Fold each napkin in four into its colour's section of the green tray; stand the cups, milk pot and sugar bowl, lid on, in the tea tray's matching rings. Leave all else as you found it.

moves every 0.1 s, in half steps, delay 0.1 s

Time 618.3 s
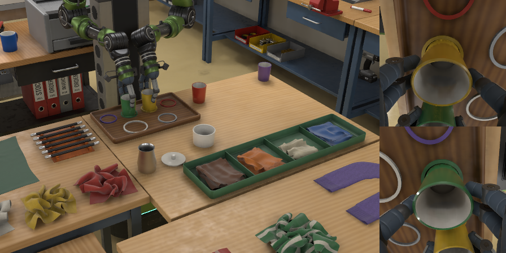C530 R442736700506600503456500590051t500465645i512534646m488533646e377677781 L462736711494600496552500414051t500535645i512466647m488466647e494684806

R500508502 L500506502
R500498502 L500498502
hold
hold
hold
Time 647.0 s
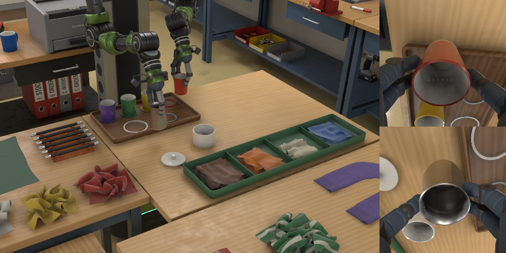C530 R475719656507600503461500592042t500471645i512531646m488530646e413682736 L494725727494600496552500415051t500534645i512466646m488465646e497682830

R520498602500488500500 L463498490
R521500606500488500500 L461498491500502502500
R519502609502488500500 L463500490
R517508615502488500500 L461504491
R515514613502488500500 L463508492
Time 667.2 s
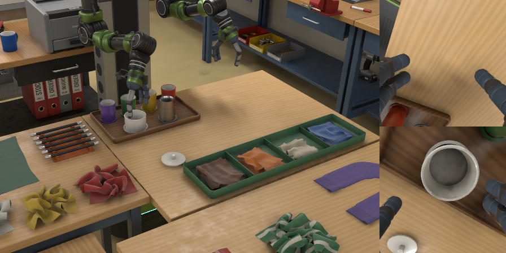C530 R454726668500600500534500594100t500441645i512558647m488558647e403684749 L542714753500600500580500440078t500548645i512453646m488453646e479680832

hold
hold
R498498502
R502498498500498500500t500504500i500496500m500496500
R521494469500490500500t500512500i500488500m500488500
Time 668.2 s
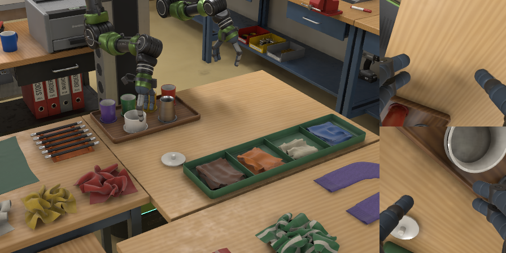C530 R463725655500600500520500598066t500458646i512541647m488542647e412683739 L542714753500600500580500440078t500548645i512453646m488453646e479680832

R566510410500472500500t500512500i500488500m500488500
R566514412498472498500t500502500i500498500m500498500
R564518412498472498500t500507499i500494499m500494499
R563522416498472498500t500501500i500499500m500499500
R559528419498474498500t500507499i500495499m500495499
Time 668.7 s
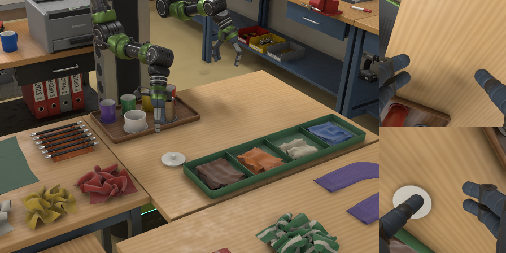C530 R477728637499600501501499600044t500469645i512530646m488531646e423677724 L542714753500600500580500440078t500548645i512453646m488453646e479680832

R556534425498476498500t500502500i500498500m500498500
R546544432498482498500t500504500i500497500m500497500
R540550443500486498500t500508498i500493499m500493499
R529548456500490498500t500501500i500499500m500499500
R521540469500492498500t500497501m500501501
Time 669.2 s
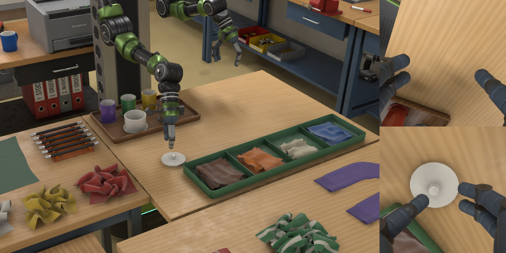C530 R487736622499600501487499599031t500477644i512525646m488525646e433667709 L542714753500600500580500440078t500548645i512453646m488453646e479680832

R512524482i500503501m500503501
R505512493
hold
R498500502498500500500
hold
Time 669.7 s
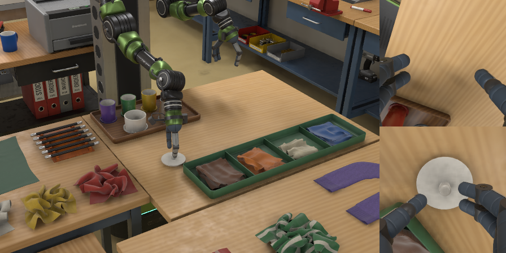C530 R489740619500600501484499599037t500472646i512527647m488527647e437662703 L542714753500600500580500440078t500548645i512453646m488453646e479680832

hold
hold
R498502502
R498508502
R498514502
R498520500
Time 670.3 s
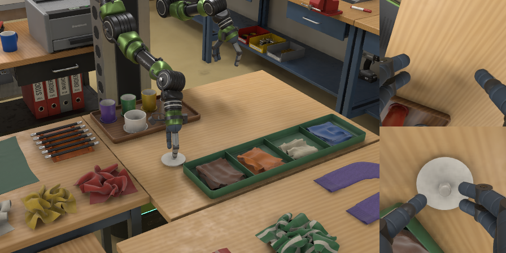C530 R489741619500600500484500599038t500472646i512527647m488527647e437662704 L542714753500600500580500440078t500548645i512453646m488453646e479680832

R498524500
R498524500
R498522502
R498516502
R498510502
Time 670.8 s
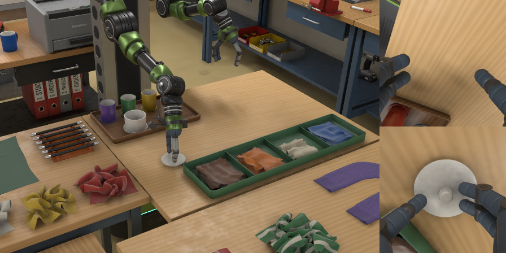C530 R489745619500600500484500599038t500472646i512527647m488527647e438660702 L542714753500600500580500440078t500548645i512453646m488453646e479680832

hold
hold
hold
hold
Rt500506500i500495500m500495500
hold
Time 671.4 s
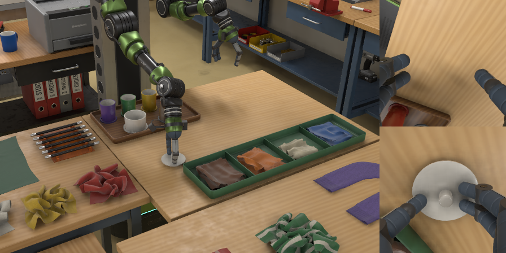C530 R489747619500600500484500599038t500472646i512527647m488527647e438659701 L542714753500600500580500440078t500548645i512453646m488453646e479680832

Ri500495500m500495500
Rt500506500i500495500m500495500
Rt500506500i500495500m500495500
Rt500506500i500495500m500495500
Rt500506500i500495500m500495500
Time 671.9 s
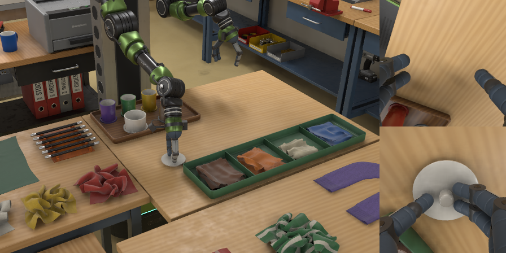C530 R489747619500600500484500599021t500481646i512519647m488519647e438659701 L542714753500600500580500440078t500548645i512453646m488453646e479680832

Rt500506500i500495500m500495500
Rt500506500i500495500m500495500
Rt500506500i500495500m500495500
Rt500506500i500499500m500495500
Rt500503498i500497499m500498499
Rt500507496i500494497m500495497
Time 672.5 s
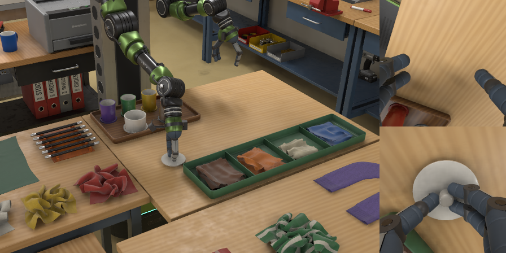C530 R489747619500600500484500599009t500488646i512514647m488514647e438659701 L542714753500600500580500440078t500548645i512453646m488453646e479680832

Rt500510494i500490496m500492496
Rt500511495
hold
hold
hold
